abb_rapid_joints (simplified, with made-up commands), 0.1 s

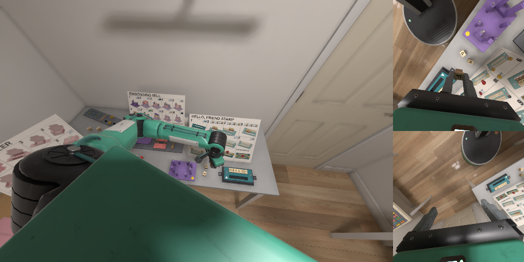R joints 48 77 -25 126 -82 115 -134, 407 -412 494, 0 0 -100, 0 100 0, 110. L joints 48 35 -79 117 53 -92 37, 422 104 166, 0 0 -100, 64 76 0, 23. Torso joints 838. Base. Head 29 52. Camera 121 35 823, 54 30 -78, 48 -88 0
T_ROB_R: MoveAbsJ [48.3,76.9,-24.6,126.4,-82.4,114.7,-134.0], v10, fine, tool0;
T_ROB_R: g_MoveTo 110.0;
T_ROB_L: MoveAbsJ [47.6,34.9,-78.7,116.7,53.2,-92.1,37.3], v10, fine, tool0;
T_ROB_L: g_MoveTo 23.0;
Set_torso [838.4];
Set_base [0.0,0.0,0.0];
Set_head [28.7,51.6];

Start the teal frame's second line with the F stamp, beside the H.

T_ROB_R: MoveAbsJ [48.3,76.9,-24.6,126.4,-82.3,114.7,-134.0], v10, fine, tool0;
T_ROB_L: MoveAbsJ [49.2,29.2,-81.0,111.5,53.0,-91.5,29.7], v300, fine, tool0;
T_ROB_L: g_MoveTo 0.0;
Set_base [-0.1,-0.1,0.0];
